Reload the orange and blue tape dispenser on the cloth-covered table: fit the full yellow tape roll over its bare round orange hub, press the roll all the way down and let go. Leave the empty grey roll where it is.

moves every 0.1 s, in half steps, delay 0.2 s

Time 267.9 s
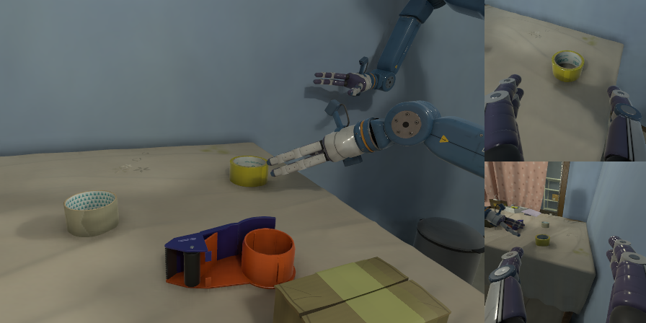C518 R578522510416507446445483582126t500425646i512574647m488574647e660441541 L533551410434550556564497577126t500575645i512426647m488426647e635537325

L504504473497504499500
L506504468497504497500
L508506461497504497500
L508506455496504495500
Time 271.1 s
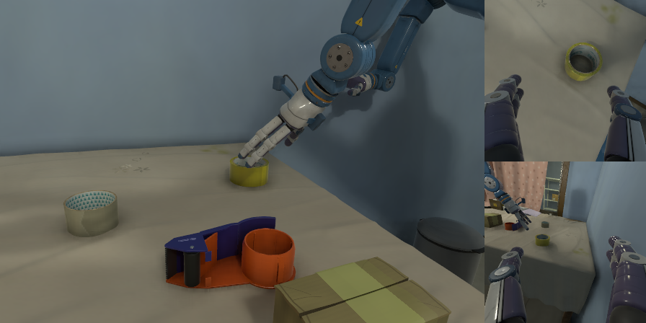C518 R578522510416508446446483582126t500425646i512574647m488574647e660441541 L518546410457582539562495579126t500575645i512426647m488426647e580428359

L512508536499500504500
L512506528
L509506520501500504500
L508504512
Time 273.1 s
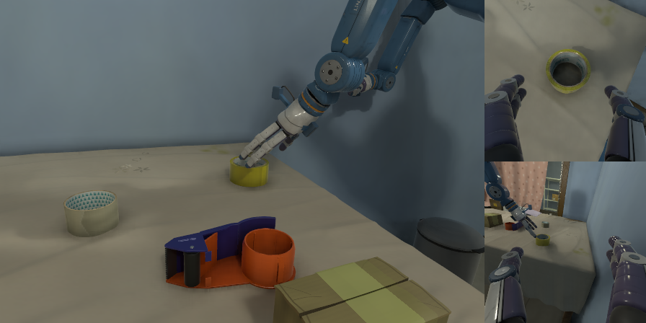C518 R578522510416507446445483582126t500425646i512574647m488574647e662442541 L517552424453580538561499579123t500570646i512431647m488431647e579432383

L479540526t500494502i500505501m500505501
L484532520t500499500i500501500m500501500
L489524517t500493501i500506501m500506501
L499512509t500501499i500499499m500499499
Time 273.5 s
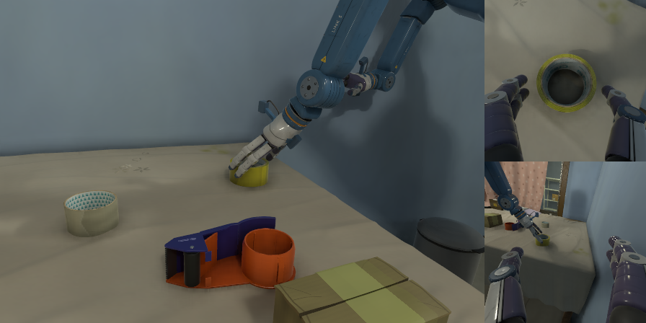C518 R578522510416508446445483582126t500425646i512574647m488574647e662442541 L511561430454580537561499579113t500565647i512436647m488436647e576441391

Lt500495501i500504501m500504501
Lt500504499i500497499m500497499
Lt500503499
L508500497t500497499i500503499m500503499
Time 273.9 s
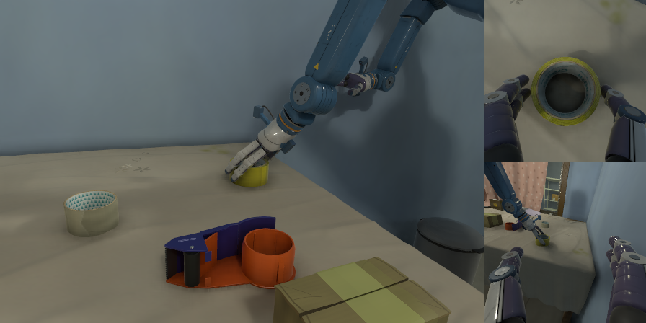C518 R578522510416507446445483582126t500425646i512574647m488574647e662442541 L509564432453580537561499579107t500562647i512438648m488438648e575446393

L506502498t500488499i500511499m500511499
L504504499t500488500i500511500m500511500
L506502498t500492500i500512500m500512500
L508500497t500504500i500501500m500501500
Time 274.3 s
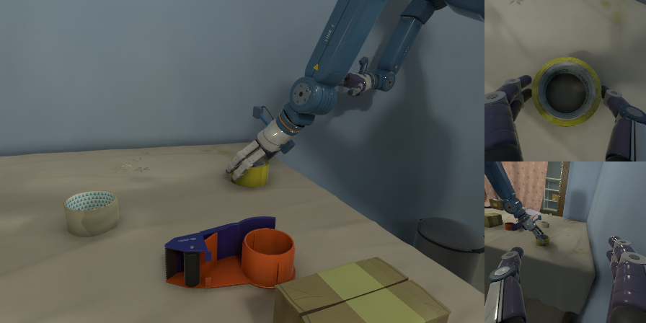C518 R578522510416507446445483582126t500425646i512574647m488574647e662442541 L509564432453580537561499579096t500557646i512444646m488444646e575446393

Lt500497501i500504501m500505501
Lt500488501i500508501m500509501
Lt500484501i500512501m500513501
hold
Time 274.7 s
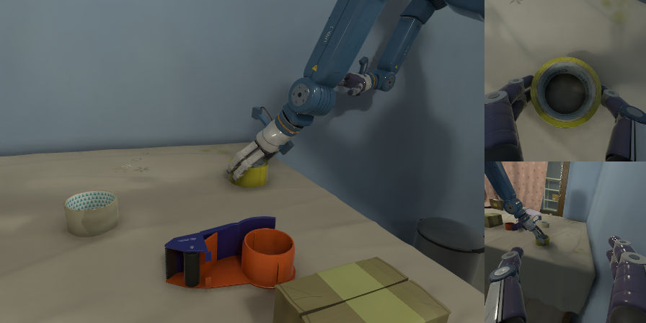C518 R578522510416507446445483582126t500425646i512574647m488574647e662442541 L508564432453580537561499579091t500556646i512448647m488448647e575446393

Lt500481499i500516499m500517499
Li500516499
hold
Lt500480500
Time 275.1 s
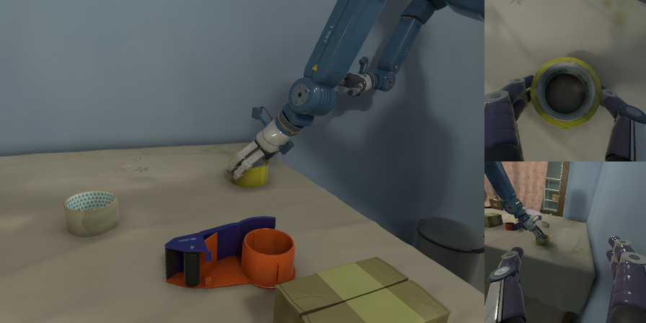C518 R578522510416507446445483582126t500425646i512574647m488574647e662442541 L508564432453580537561499579089t500555646i512450647m488449647e575446393

hold
R505492502e461504486 L510492499e493522511
R505480502e461492486 L510480499e493510511
R507464502e461478486 L510464499e493496511
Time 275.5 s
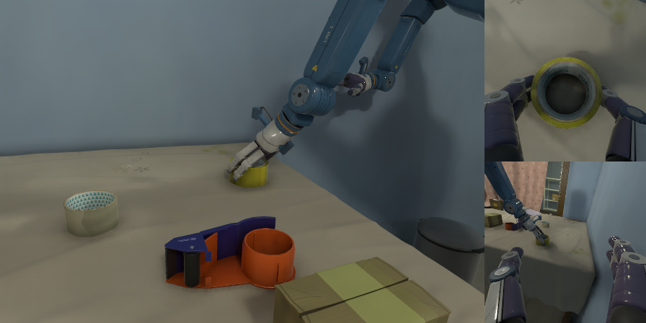C518 R578522510416507446445483582126t500425646i512574647m488574647e662442541 L508564432453580537561499579089t500555646i512450647m488450647e575447393

R506454500e461466486 L510454499e493486511
R506444500e466458486 L510442499e494476508
R507442502e468458486 L510442499e496474508
R505446502e464460487 L510446499e494478508
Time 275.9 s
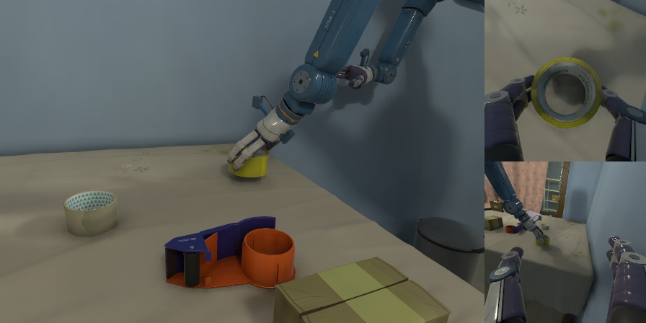C518 R578514510416507446445483582126t500425646i512574647m488574647e662436541 L508557432453580537561499579089t500555646i512450647m488450647e575440393

R505454502e459466485 L512454498e493486511
R505460502e457470485 L512460498e493490511
R507458502e459470485 L510460499e493490511
R507456502e459468485 L510456499e493488511
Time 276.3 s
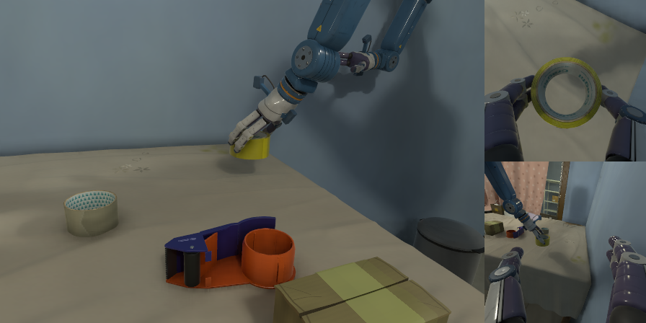C518 R578504510416507446445483582126t500425646i512574647m488574647e664426541 L508546432453580537561499579089t500555646i512450647m488450647e576430393

R507458502e456470483 L510458499e491490511
R507456502e456468483 L512456498e493488511
R507456502e456468483 L512458498e493488511
R505454502e456466483 L510454499e493486511
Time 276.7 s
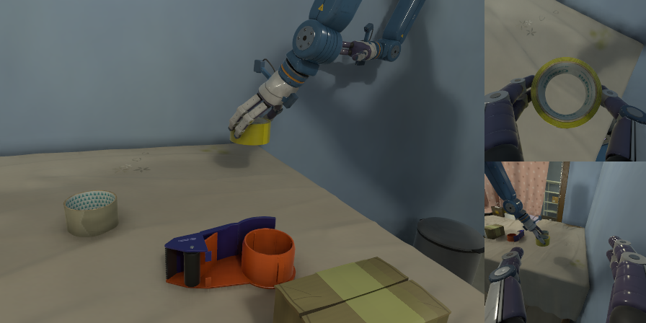C518 R578496510416507446445483582126t500425646i512574647m488574647e664418542 L508538432453580537561499579089t500555646i512450647m488450647e576421393

R506458504e454468484 L512458498e491490511
R508462504e452472483 L512462498e491492511
R507470502e445476483 L512468498e490500514
R507480502e447488482 L510480499
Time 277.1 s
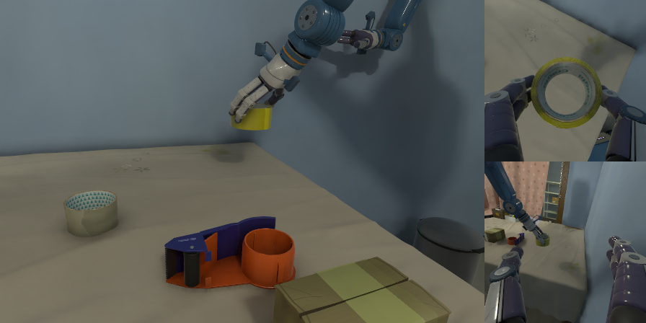C518 R578487510416507446445483582126t500425646i512574647m488574647e664409542 L508530432453580537561499579089t500555646i512450647m488450647e576413393

hold
R505498502
L511496501
hold
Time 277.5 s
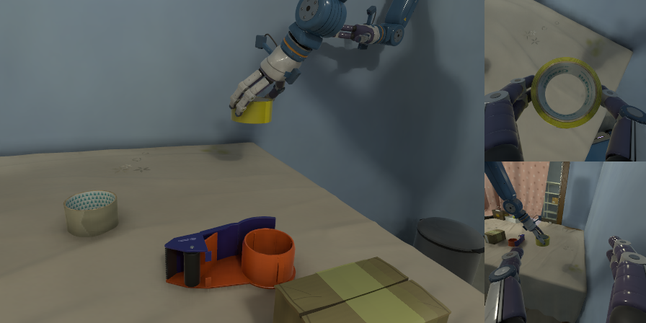C518 R578484510416507446445483582126t500425646i512574647m488574647e663404542 L508527432453580537561499579089t500555646i512450647m488450647e575408393

R507496502
L512498485
L513502464
L513508439
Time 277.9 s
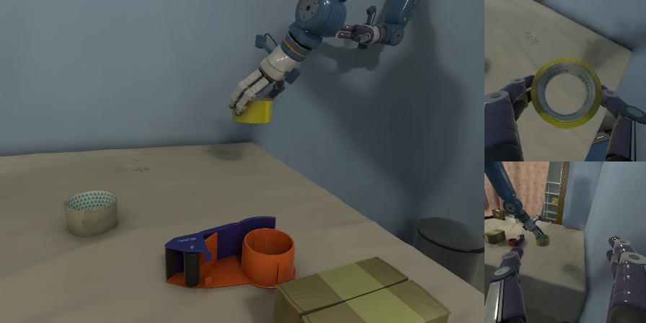C518 R578484510416507446445483582126t500425646i512574647m488574647e663404542 L508526432453580537561499579089t500555646i512450647m488450647e575408393

L514512419500502500500
L516516406
L517516395
L518516392500502500500
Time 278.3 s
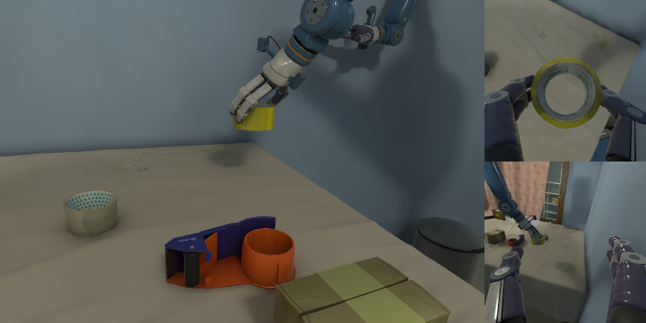C518 R578484510416507446445483582126t500425646i512574647m488574647e663404542 L509529419454580538562499579089t500555646i512450647m488450647e573409383

L518514392
L518516392
L518516392498502501500
L517514390
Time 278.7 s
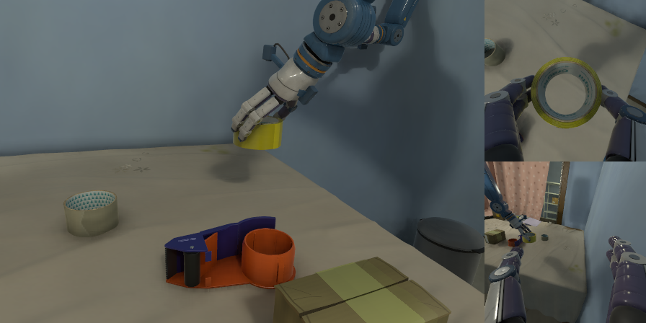C518 R578484510416507446445483582126t500425646i512574647m488574647e663404542 L511533398454580539563499578089t500555646i512450647m488450647e571412361

L516514389498502501500
L515514389
L513514392
L512512399498500501500
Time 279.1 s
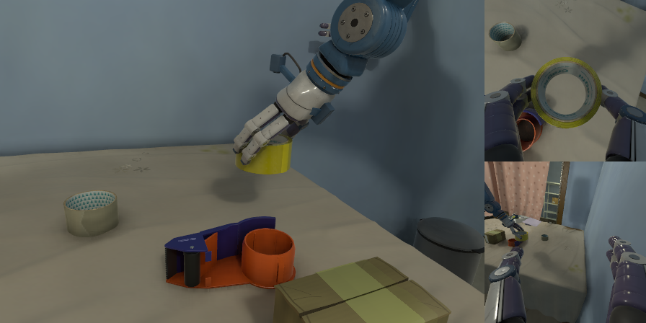C518 R578484510416507446445483582126t500425646i512574647m488574647e663404542 L513537376455580539565499576089t500555646i512450647m488450647e575417339

L513516402
L512518413498502501500
L510520425
L508520442
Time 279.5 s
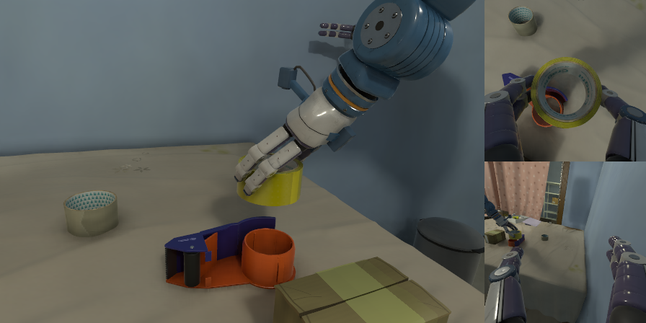C518 R578484510416507446445483582126t500425646i512574647m488574647e663404542 L514541356455580540565499576089t500555646i512450647m488450647e583424324

L507520459
L507514477
L506506487
hold
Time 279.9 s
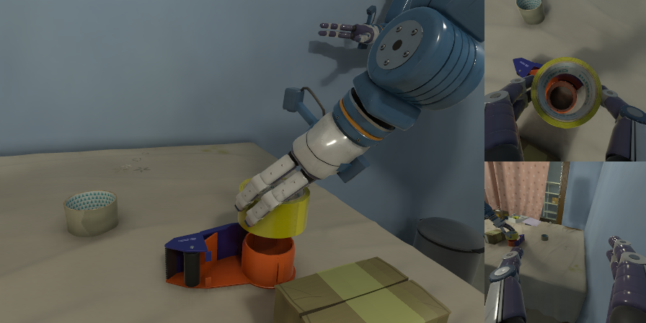C518 R578484510416507446445483582126t500425646i512574647m488574647e663404542 L515546346455580540565499576089t500555646i512450647m488450647e584429321

hold
hold
L504496492497500499500
L501500489
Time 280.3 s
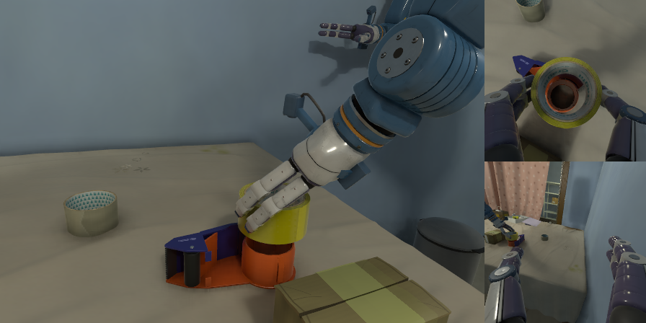C518 R578484510416507446445483582126t500425646i512574647m488574647e663404542 L515547346455580540565499576089t500555646i512450647m488450647e583430322

L501504489497498499500
L501508489497498499500
L504510492
L503512497498500501500
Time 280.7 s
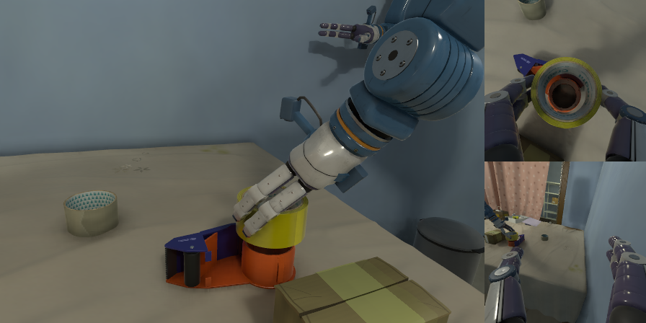C518 R578484510416507446445483582126t500425646i512574647m488574647e663404542 L514549345456581539565499576089t500555646i512450647m488450647e582430324

L504514499
L505516496
L507518495
L507520495
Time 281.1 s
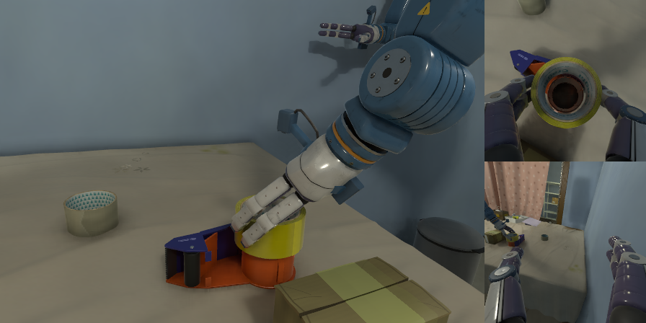C518 R578484510416507446445483582126t500425646i512574647m488574647e663404542 L514552345456581538565500576089t500555646i512450647m488450647e579433328

L507522495
L506522498
L506522498
L504520499
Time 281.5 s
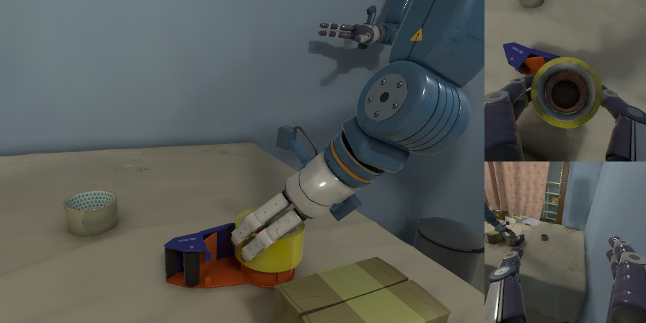C518 R578484510416507446445483582126t500425646i512574647m488574647e663404542 L514557345456581538565500576089t500556646i512450647m488450646e577438332

L503516497
L505512496
L507508495
L508506497
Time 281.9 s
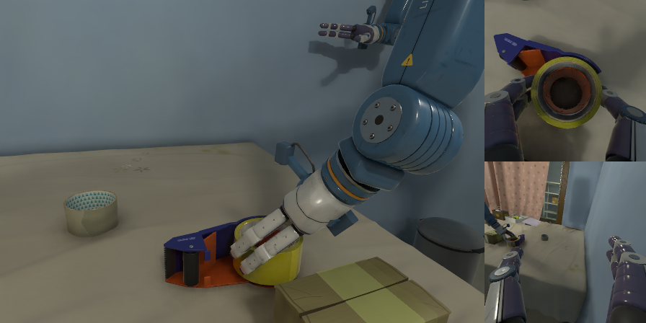C518 R578484510416507446445483582126t500425646i512574647m488574647e663404542 L514562345456581538565500576088t500556646i512450647m488450647e575443335

L506506498
hold
hold
L505500496t500479499i500516499m500517499
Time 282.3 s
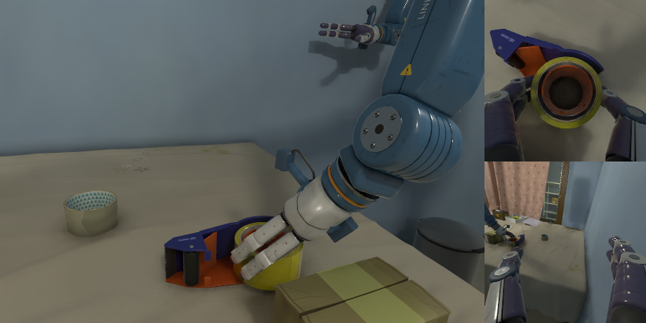C518 R578484510416507446445483582126t500425646i512574647m488574647e663404542 L514564345455581538565500576086t500554646i512451647m488451646e575445337

hold
hold
Lt500489500i500509500m500509500
L506498498t500499500i500501500m500501500
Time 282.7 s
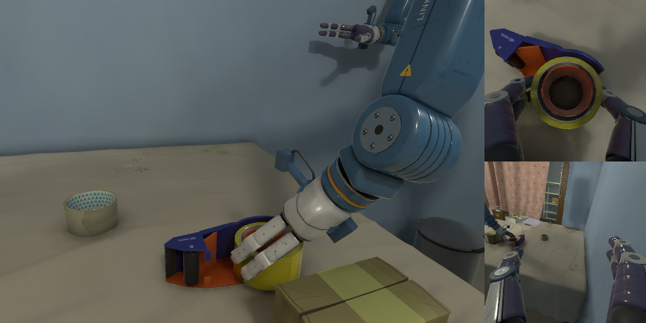C518 R578484510416507446445483582126t500425646i512574647m488574647e663404542 L514564345455581538565500576088t500555645i512451646m488450646e575445337

Lt500501500i500498500m500498500
Lt500503500i500496500m500497500
Lt500512500i500487500m500487500
Lt500512500i500487500m500487500
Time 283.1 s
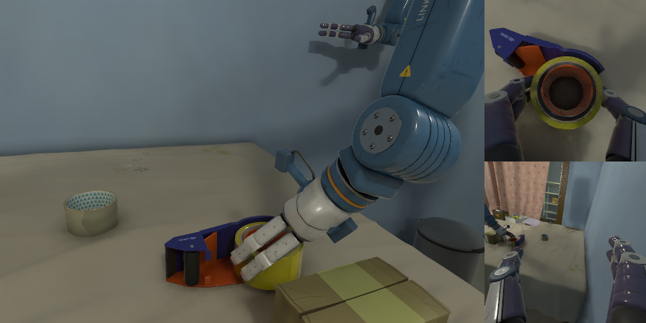C518 R578484510416507446445483582126t500425646i512574647m488574647e663404542 L514564345456581538565500576090t500556645i512449646m488448646e575445337

Lt500506500i500491500m500491500
L505492496
L506476494t500498500
L509456489
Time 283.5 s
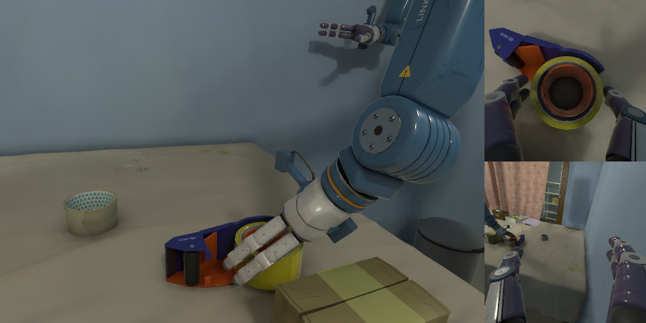C518 R578484510416507446445483582126t500425646i512574647m488574647e663404542 L514564345456581538565500576114t500567645i512436647m488436646e575445337

L514432485
L519416481
L521418482
L519426483
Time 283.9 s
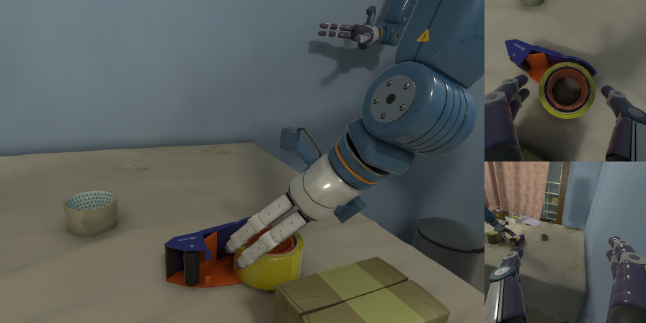C518 R578484510416507446445483582126t500425646i512574647m488574647e663404542 L515555343455581538565500576113t500565645i512436647m488436646e578437330

L516444484
L510458486
L509470489500500500500
L509476490
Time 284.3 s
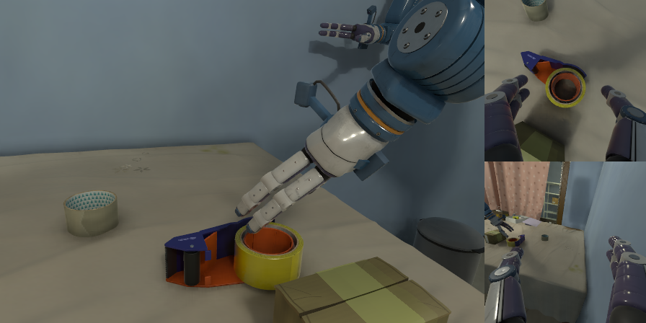C518 R578484510416507446445483582126t500425646i512574647m488574647e663404542 L518543342455581538565500576113t500565645i512436647m488436646e590428314

hold
hold
hold
hold
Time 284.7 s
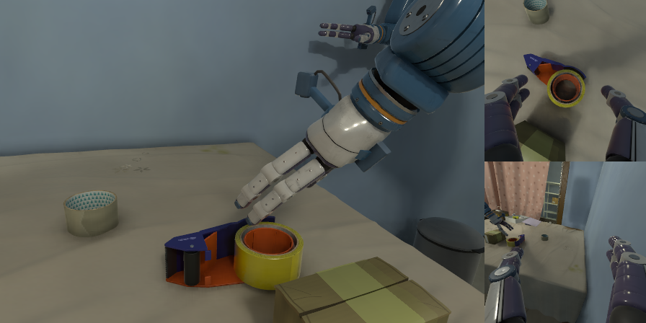C518 R578484510416507446445483582126t500425646i512574647m488574647e663404542 L517541342455581538565500576113t500565645i512436647m488436646e594428310

L512486492
L514484491
hold
L511484490
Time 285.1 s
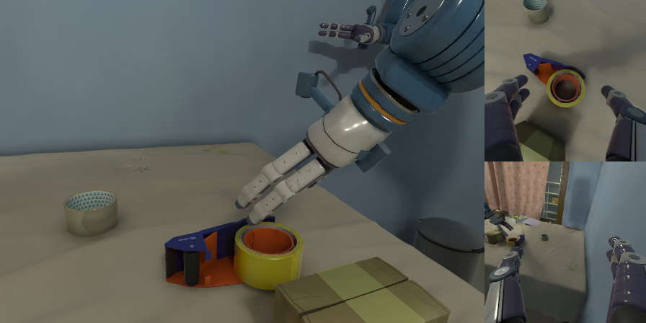C518 R578484510416507446445483582126t500425646i512574647m488574647e663404542 L518541342455581538565500576113t500565645i512436647m488436646e594428310

hold
hold
hold
hold
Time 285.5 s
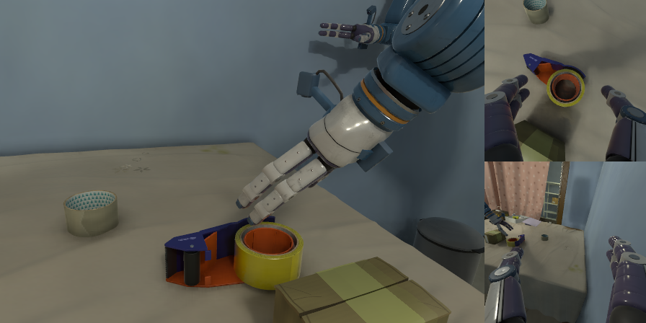C518 R578484510416507446445483582126t500425646i512574647m488574647e663404542 L518541342455581538565500576113t500565645i512436647m488436646e594429310

hold
hold
hold
hold
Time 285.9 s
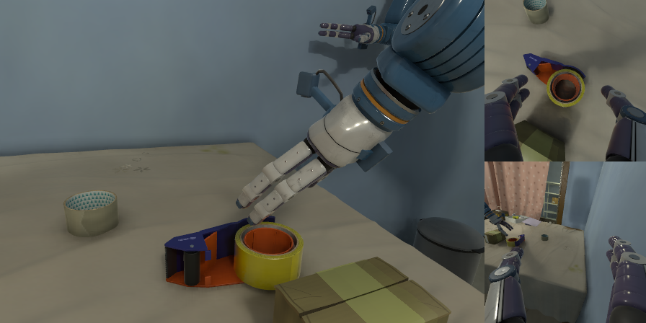C518 R578484510416507446445483582126t500425646i512574647m488574647e663404542 L518541342455581538565500576113t500565645i512436647m488436646e594429310

hold
hold
hold
hold
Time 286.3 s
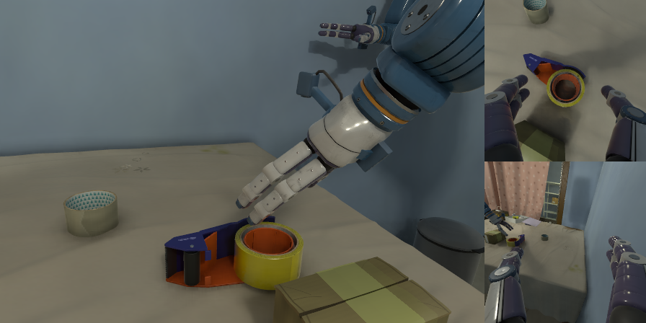C518 R578484510416507446445483582126t500425646i512574647m488574647e663404542 L518541342455581538565500576113t500565645i512436647m488436646e594429310

hold
hold
hold
hold
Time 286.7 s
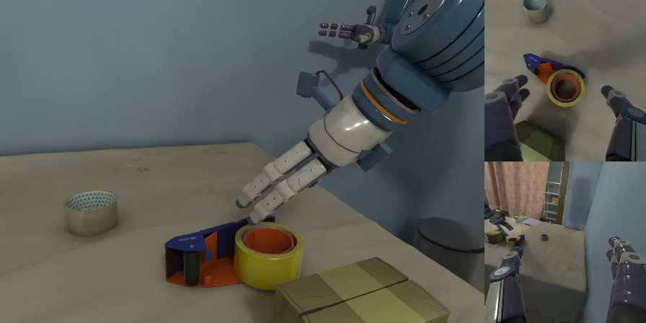C518 R578484510416507446445483582126t500425646i512574647m488574647e663404542 L518541342455581538565500576113t500565645i512436647m488436646e594429310

done
